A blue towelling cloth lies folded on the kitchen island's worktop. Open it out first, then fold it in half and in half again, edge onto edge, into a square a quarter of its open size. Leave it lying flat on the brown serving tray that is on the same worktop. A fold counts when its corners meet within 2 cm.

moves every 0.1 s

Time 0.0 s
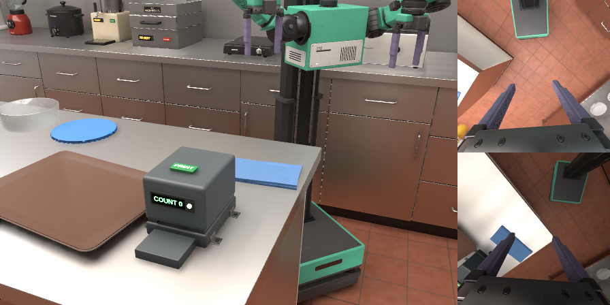C524 R521557541500600500592500539080e499510611 L627569556500600500592500539080e669524617

R501499502500500500482 L501499502
R500505497499503500500
R498513489498507501500
R497525479497511501500
R496536469496514501500
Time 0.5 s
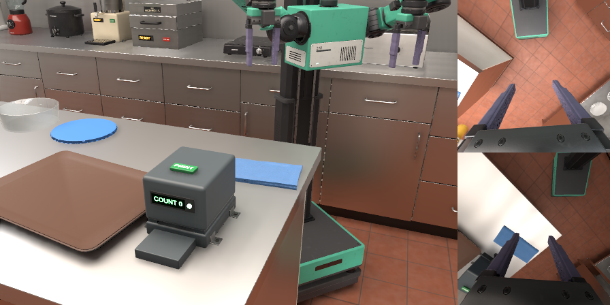C524 R520565534499600497596502527062e500511608 L627569556500600500592500539080e669524617

R495542464495516501500
R494544462494517500500e507507475
R494544462494517500500e509509473
R494544462493518500500e511512470
R494543460493518500500e513515468
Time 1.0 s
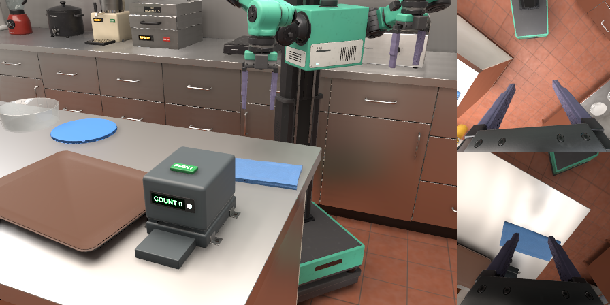C524 R517590512496599490600503494062e504516593 L627569556500600500592500539080e669524617

R494541458493517499500e517518466
R494538456493515499500e521521465 L500500501
R493535456494513499500e525527464
R494529463495509499500
R496521474496505500500
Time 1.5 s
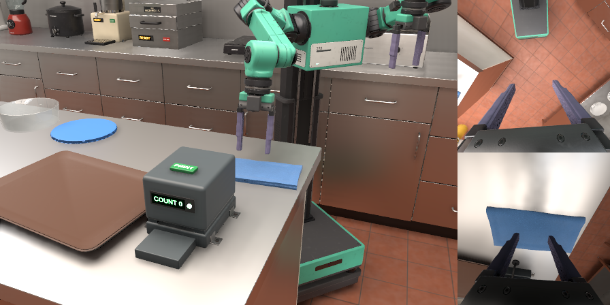C524 R513610490494599484596501471062e516529574 L627569556500600500592500539080e669524617

R499510486
R501502496498501500500
hold
hold
hold
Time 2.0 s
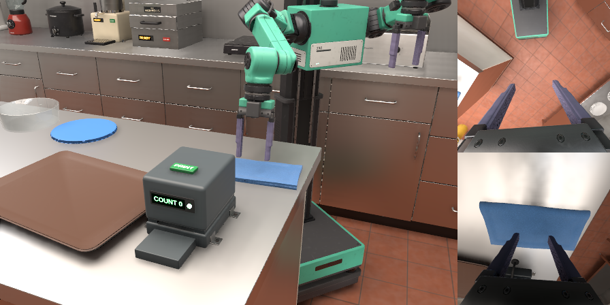C524 R513611488494598482595500469062e519533571 L627569556500600500592500539080e669524617

hold
hold
R501498503
hold
hold
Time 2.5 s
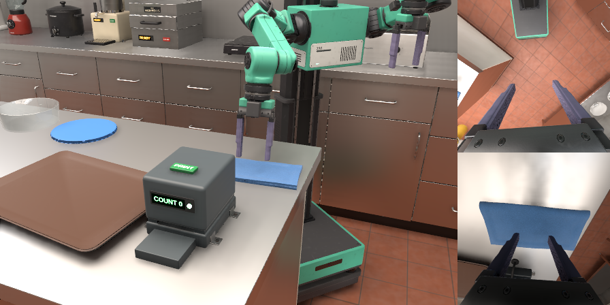C524 R513611488494598482595500469062e519532571 L627569556500600500592500539080e669524617

hold
hold
R501504502
R501509502
R501513502
R501514502
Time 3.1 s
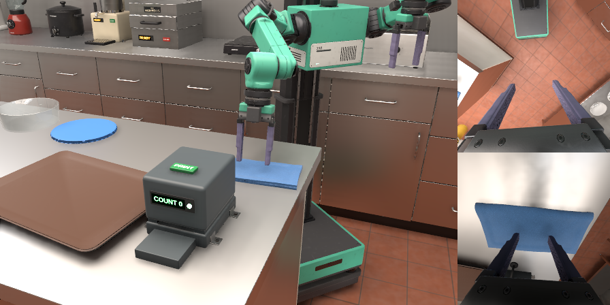C524 R513615488494598482595500469062e519534570 L627569556500600500592500539080e669524617

R501511502
R500508502
hold
R501500502
hold
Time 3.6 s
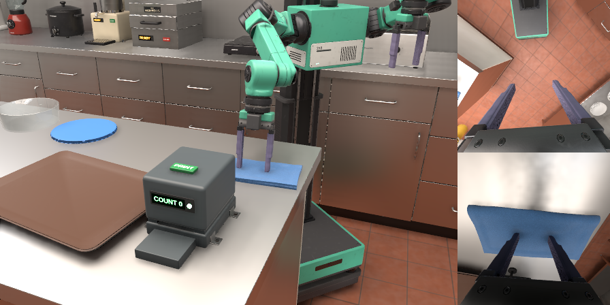C524 R513619488494598482595500469062e519536570 L627569556500600500592500539080e669524617

hold
R500500505500493500500
R499500509500485501500
R497500513501480502500
R497500516502478503500
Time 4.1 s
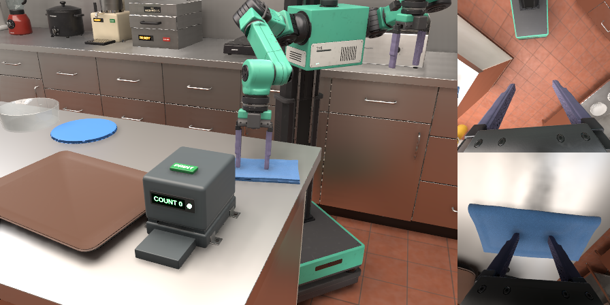C524 R512619491496598482600502492062e515535572 L627569556500600500592500539080e669524617

R497501517503475503500
R497501517503472503500
R496501517504471503500e490500508
R496502517504470503500e492501505
R497502517505470503500
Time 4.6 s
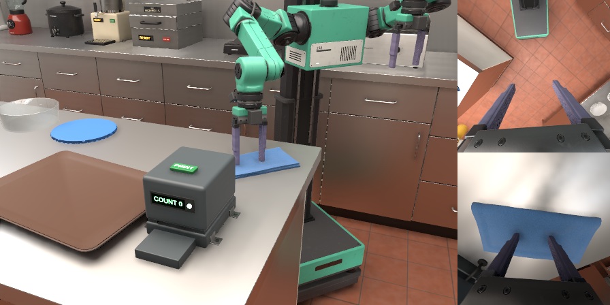C524 R511619499501599486590506544062e508534577 L627569556500600500592500539080e669524617

R496502518505470503500
R496503517505470503500
R496502517505471503500
R496502517505474503500
R496503516505476502500
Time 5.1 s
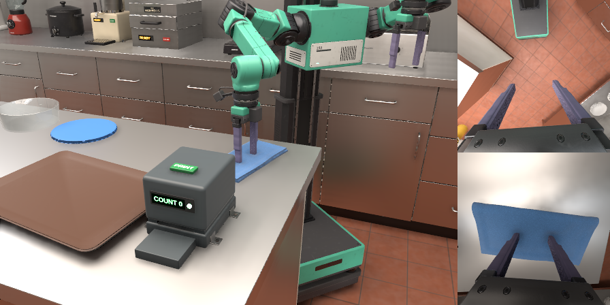C524 R509620506502600495559503581062e503536581 L627569556500600500592500539080e669524617

R497502514505479502500
R498501512504483502500
R499499508502490501500
R499496504
R501492504
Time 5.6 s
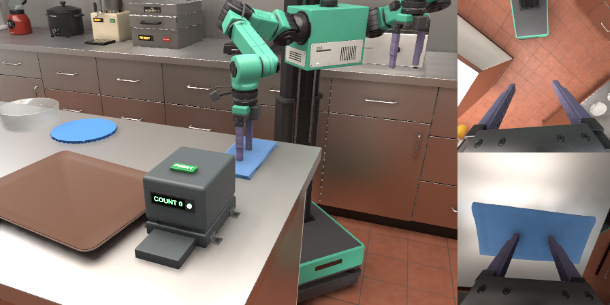C524 R508619510501600500537500593062e502536582 L627569556500600500592500539080e669524617

R503488505500501500500
R506486507500508500500
R509486510500516500463
R512488514500524500500e495493509
R514489516501532500500e496493508
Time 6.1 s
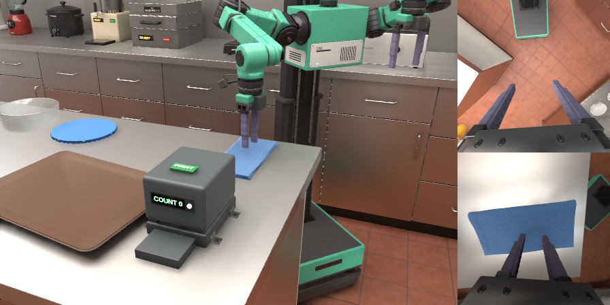C524 R513612515501600500563500578025e499534586 L627569556500600500592500539080e669524617

R516491517501537500500e495495509
R517494518501541500500e495495509
R517498519500543500500e497493507
R516500518500543500500
R514501516501541500500
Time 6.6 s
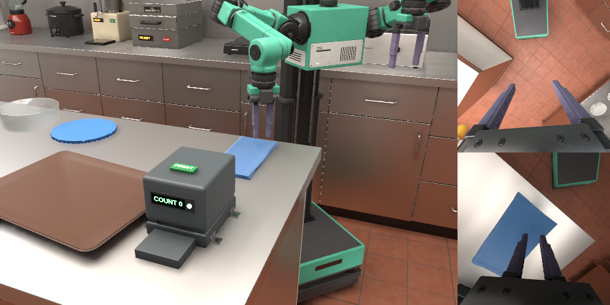C524 R522611523500600499599500511025e496531591 L627569556500600500592500539080e669524617

R513502514501538499500
R510503512500533499500
R508502509500527500500
R506502507500517500500
R505501506500507500500
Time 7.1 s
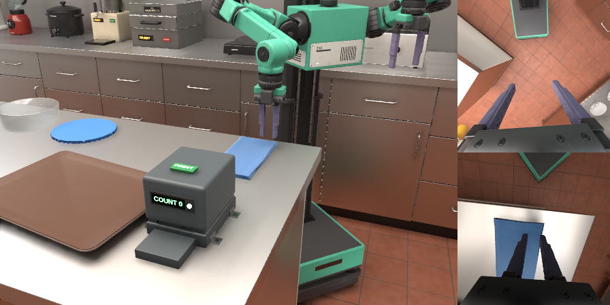C524 R526613528500600500593500464025e497528593 L627569556500600500592500539080e669524617

hold
hold
hold
R504505507500501500500
R507512512500503500500e502498499
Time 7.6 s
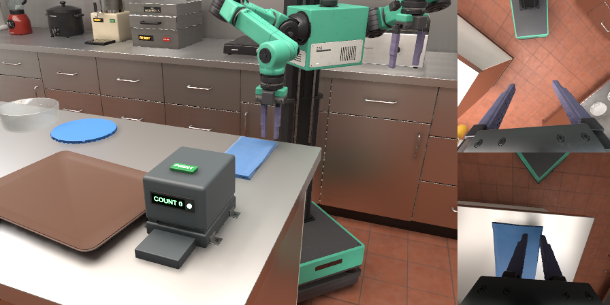C524 R528615530500600500592500461025e497528593 L627569556500600500592500539080e669524617

R505514509
R503513505500501500500
R501509503
R500503502500501500497
hold
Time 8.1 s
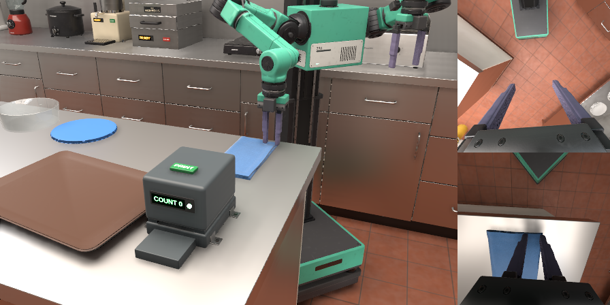C524 R529620531500600500591500459025e497528592 L627569556500600500592500539080e669524617

hold
R500500501500500499492
hold
hold
R500500502500500500492
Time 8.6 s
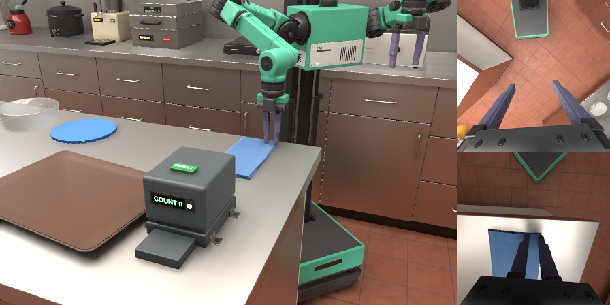C524 R529620531501600500591499459014e497528592 L627569556500600500592500539080e668524617

R500500502500500500492
R500500502500500500494
R501500501500500500496
R501500501500500500497
hold
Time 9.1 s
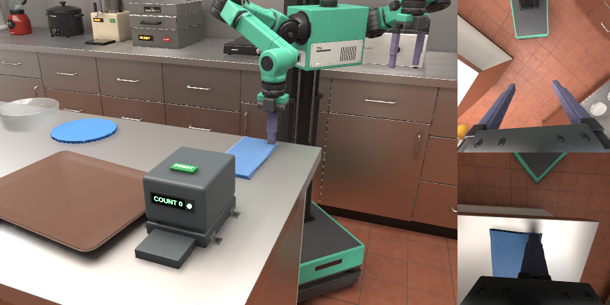C524 R529619531501600500591499459000e497528592 L627569556500600500592500539080e668524617

R500500502
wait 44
R500500502500499500524
hold
hold
hold
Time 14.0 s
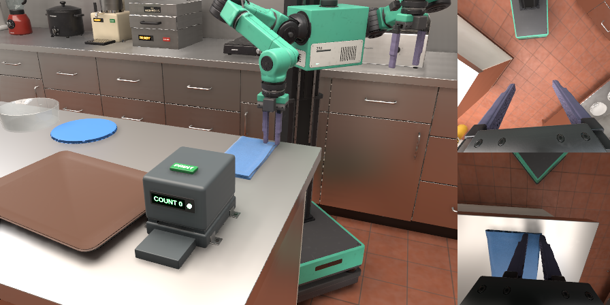C524 R529619531501600500591499460024e497528592 L627569556500600500592500539080e668524617

R500496502
R499490502
R500489502
R501493501 L501499502
R500497501
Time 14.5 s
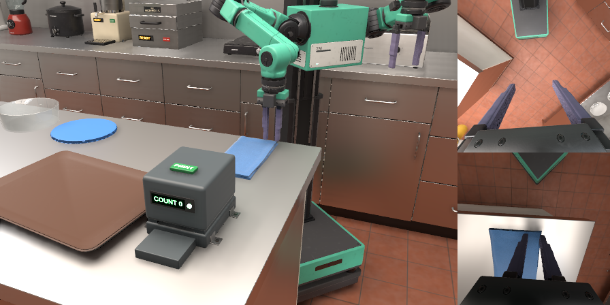C524 R529616531501600500591499460024e497527593 L627569556500600500592500539080e669524617

hold
hold
R501503502500501501503
R501507502
R501508502
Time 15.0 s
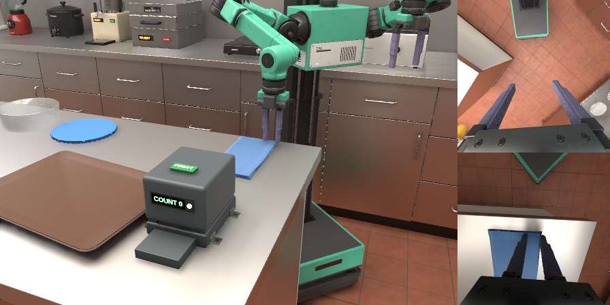C524 R529618532500600500591500459027e497528592 L627569556500600500592500539080e669524617

R500506502
R500503502
hold
R500501501500500500492
hold
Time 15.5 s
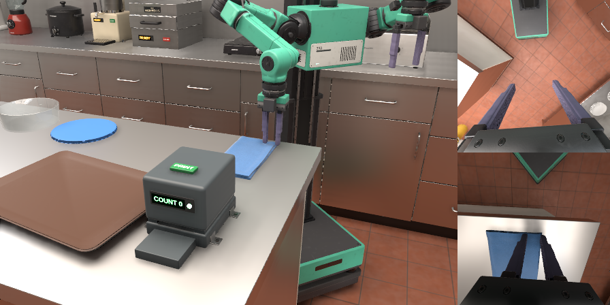C524 R529620531500600500591500459027e497529592 L627569556500600500592500539080e669524617

R500500502500500500492
R501500502500500500492
hold
R500501501500500500495
hold
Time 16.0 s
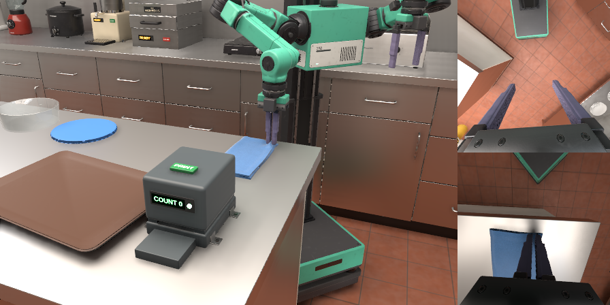C524 R529620531499600500591501459006e497529592 L627569556500600500592500539080e669524617

R500500502500500500497
hold
hold
hold
hold
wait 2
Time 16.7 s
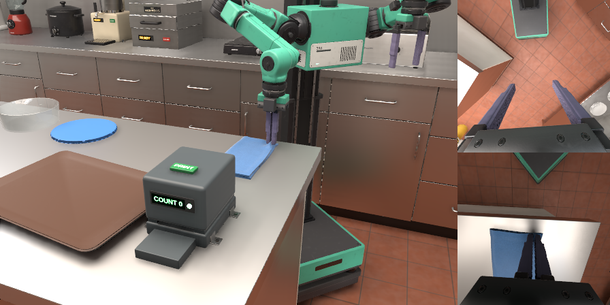C524 R529620532499600500591501459004e497529592 L627569556500600500592500539080e669524617

R495491504
R489481506
R481473510e498483518
R474470514e499479522
R470470515e499481525
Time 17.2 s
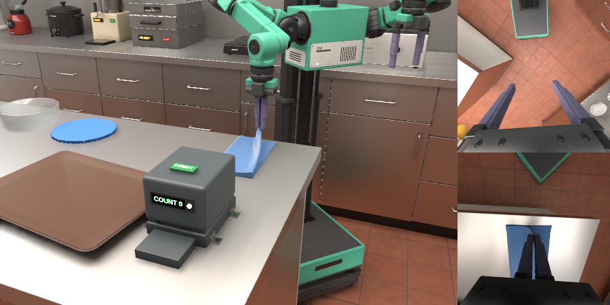C524 R519608536500600499591500459004e496521600 L627569556500600500592500539080e669524617

R467473516e499485524
R464481517501500500500e499488523
R462491517
R464507516
R468522515
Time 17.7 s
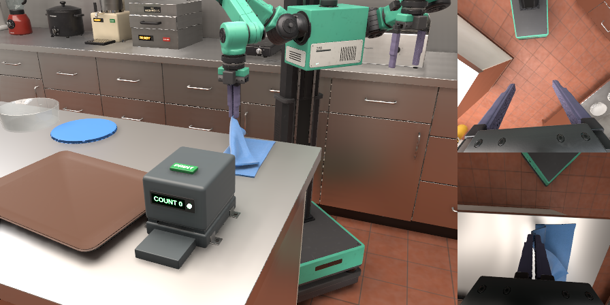C524 R500605544501600500591499459004e495516613 L627569556500600500592500539080e669524617

R471529514
R474529513
R480523510
R487517508500500501518
R494509505
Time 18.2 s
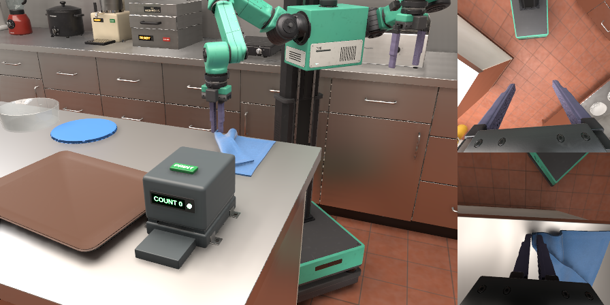C524 R489618549500600501591500459012e493518612 L627569556500600500592500539080e669524617

hold
hold
R499498502
R489498506
R480495509
R481482503
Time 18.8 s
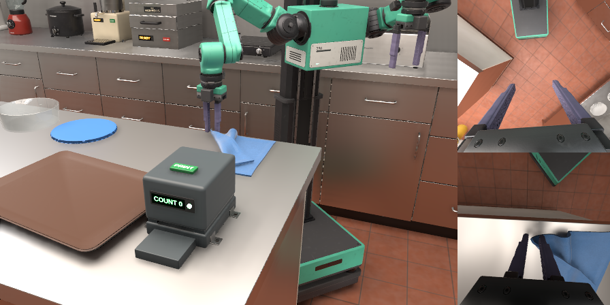C524 R484618551500600501591500459022e493518614 L627569556500600500592500539080e669524617

R489472492499498500503
R505475473499494500500
R521483456500490500500
R528489448500488500500e497526464
R528491449499487500500
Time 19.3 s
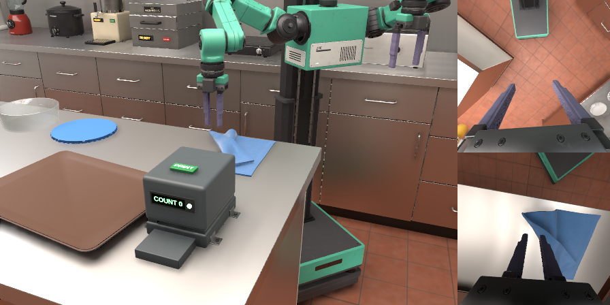C524 R488607533500600500596500472025e491525605 L627569556500600500592500539080e669524617

R521495464498490500500
R513498478498493501500
R510498484498494501500
R509499485498496500500e503520486
R508501484499496500500e508508485
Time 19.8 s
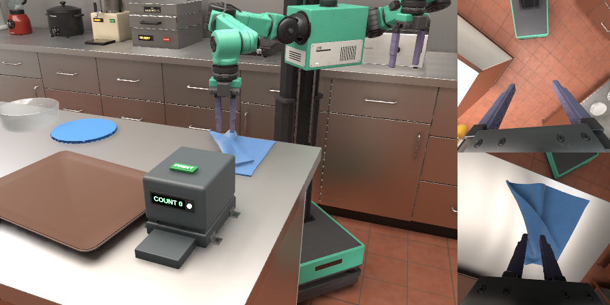C524 R496605519500600498599500485025e492539594 L627569557500600500592500539080e669524617

R509502483499495500500e514491482
R514503476499494500500e527477473
R519505468498492500500e540477463
R522507466498492500500e545489462
R518506471498494500500
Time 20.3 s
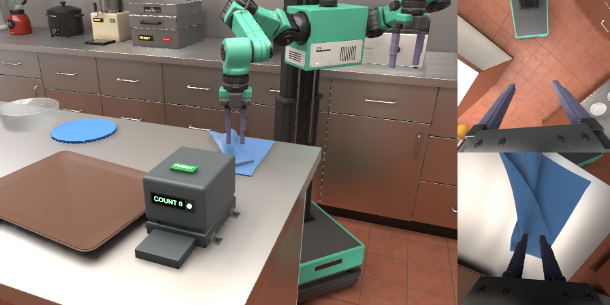C524 R503609504500600498600500497025e508532578 L627569556500600500592500539080e669524617

R513504480
R506501491
hold
hold
hold
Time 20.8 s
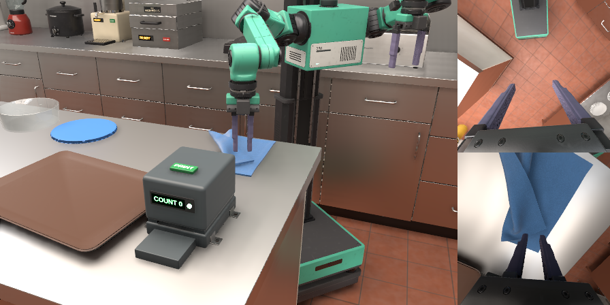C524 R506610498500600497600500500025e514534573 L627569556500600500592500539080e669524617

hold
R503503506
R505509511501501500500
R506514513502501500500
R506517512
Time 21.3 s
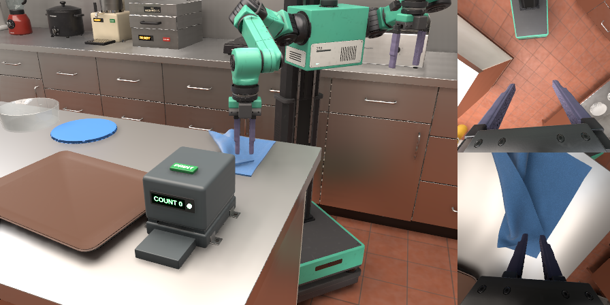C524 R508615501500600499600500499025e512534574 L627569556500600500592500539080e669524617

R504515508501501500500
R502511504
R501506502
hold
hold
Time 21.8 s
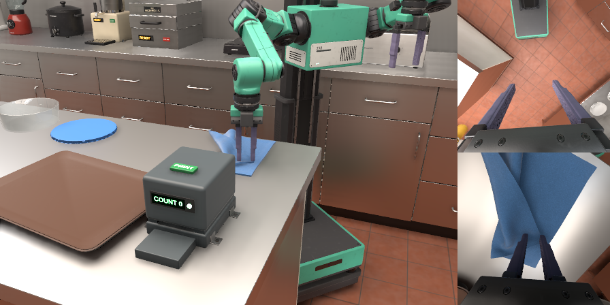C524 R509620503500600499600500498025e512535574 L627569556500600500592500539080e669524617

R500500501500500500492
hold
R501500502500500500492
R501500502500500500492
hold
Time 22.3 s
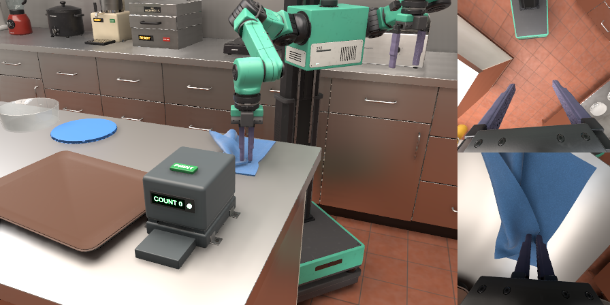C524 R509620503500600500600500498009e512535574 L627569556500600500592500539080e669524617

R500500502500500500496
hold
R500501502500500500497
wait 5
R501500502
hold
hold
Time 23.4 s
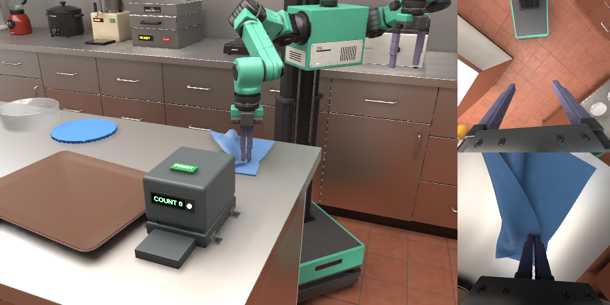C524 R509620503500600500600500498003e512535574 L627569556500600500592500539080e669524617

R493490502498500501500
R483480502496500503500
R472473502495500504500
R464470503494500505500e486490516
R459471503493500506500
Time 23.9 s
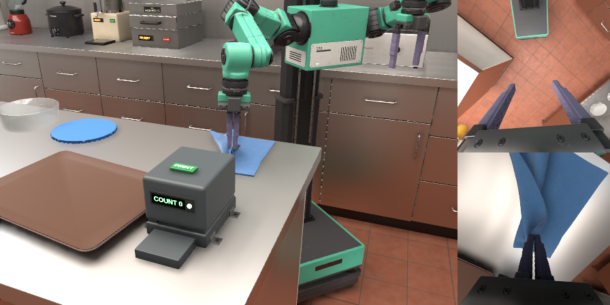C524 R497609503495600492600505498003e505531581 L627569556500600500592500539080e669524617

R457476503493500507500
R456492503493500507500
R456508502492500507500
R460522501492500506500e489512509
R466530502493500506500
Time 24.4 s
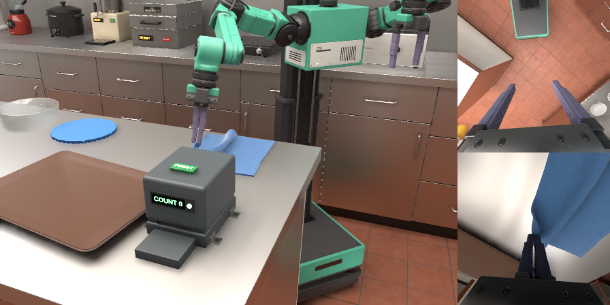C524 R474609504484596478599515497003e497534589 L627569556500600500592500539080e669524617

R474528502494500505500
R483520502494500504519
R491510502
R498502502
hold
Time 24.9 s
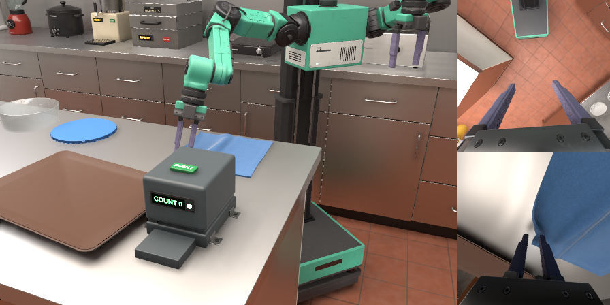C524 R466618504479594471598520495022e494539591 L627569556500600500592500539080e669524617

R498499502500500501500
R488499502
R480496502
R484483503500501500500
R497473505501502499510
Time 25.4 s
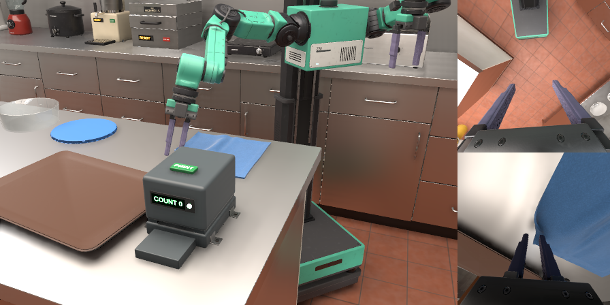C524 R459616504479594472598521495022e494540591 L627569556500600500592500539080e669524617

R525474505503505496500e505482501
R550483507505508494500e508479497
R560488508507510492500e510483494
R561492507508511490500e513488489
R561497507509512490500e516491485
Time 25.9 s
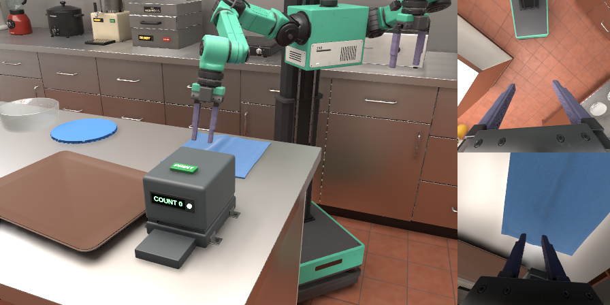C524 R483607506487598483598510481032e498531589 L628569556500600500592500539080e669524617

R561503507509512491500e519493482
R560508507509510491500e521496481
R557510507508508492500e521498481
R544509506505506495500
R530506504503503497500
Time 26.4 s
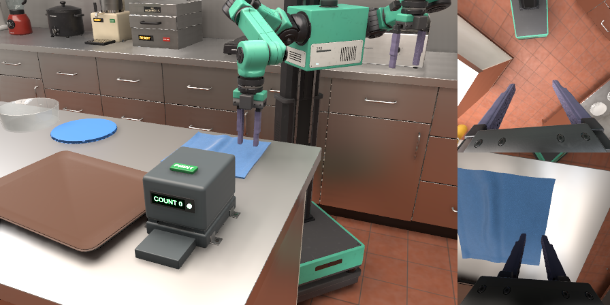C524 R512611508498600499594502465032e508528580 L628569556500600500592500539080e669524617

R515503503
hold
R501499502
hold
hold
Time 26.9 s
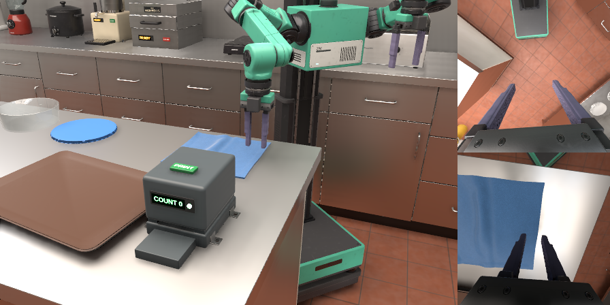C524 R516612509500600500594501465032e509528579 L627569556500600500592500539080e669524617

hold
R497504501500501500500
R493509501499502499500
R493514501499503499500
R494517500
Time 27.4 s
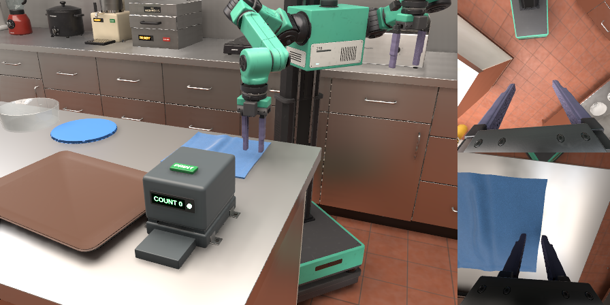C524 R514616508501600500593499462032e508530579 L627569556500600500592500539080e669524617

R497515501500501500500
R500510501
R501504502
hold
R500502502500500500492
